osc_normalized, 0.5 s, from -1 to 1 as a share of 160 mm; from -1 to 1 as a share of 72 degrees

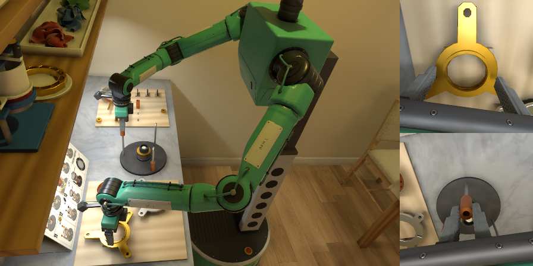R 626 -7 190, 0 0 -100, 0 -100 0, 19. L 640 397 60, 0 0 -100, -18 -98 0, 92. Base. Camera 562 965 1015, -21 -73 -65, -98 15 14

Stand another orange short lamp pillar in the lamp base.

[-0.003, 0.001, -0.173, 0.000, 0.000, 0.000, 0.74, 0.000, 0.000, 0.000, 0.000, 0.000, 0.000, -0.68, 0.000, 0.000, 0.000]
